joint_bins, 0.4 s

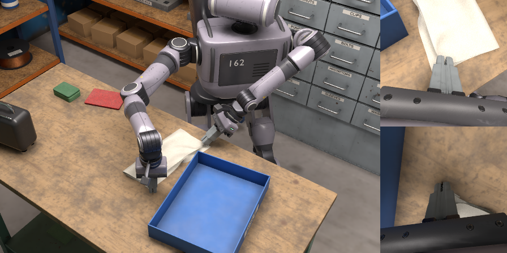R joints 83 43 -68 55 -105 101 15, 562 -418 19, 0 0 -100, -11 -99 0, 2. L joints 122 -12 -125 91 139 -10 168, 380 -205 25, 9 -69 -72, -99 -13 -1, 2. Torso joints 263. Camera 1512 -472 1146, -73 13 -67, 17 99 1

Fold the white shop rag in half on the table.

129 131 129 133 128 129 130 9 130 129 131 128 128 125 128 0 128
